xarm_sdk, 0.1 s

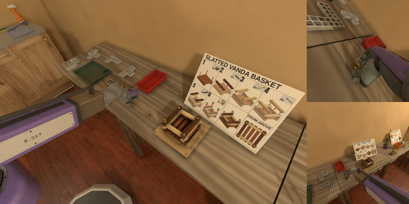R 693 28 790, 0 1 -100, 97 24 0, 0, tips 17 34 104, 19 60 104, 6 36 87, -8 31 78, -18 32 70. Base. Camera 262 -527 1485, 51 45 -73, 54 -83 -14
arm.set_servo_cartesian([692.9, 27.6, 789.6, 179.9, -0.4, 103.9])
arm.set_gripper_position(0)
arm.move_thumb(17.5, 33.8, 104.4)
arm.move_index(18.6, 60.4, 104.1)
arm.move_middle(6.2, 36.2, 86.6)
arm.move_ring(-8.2, 31.5, 78.4)
arm.move_little(-18.2, 32.2, 70.4)
base.move(0.0, 0.0, 0.0)

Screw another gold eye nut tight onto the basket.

arm.set_servo_cartesian([692.6, 27.3, 788.3, 179.9, -0.3, 104.0])
arm.set_gripper_position(1)
arm.move_thumb(17.5, 37.3, 104.4)
arm.move_index(19.6, 55.8, 103.2)
arm.move_middle(6.1, 35.8, 86.3)
arm.move_ring(-8.2, 31.4, 78.1)
arm.move_little(-18.0, 32.7, 70.0)
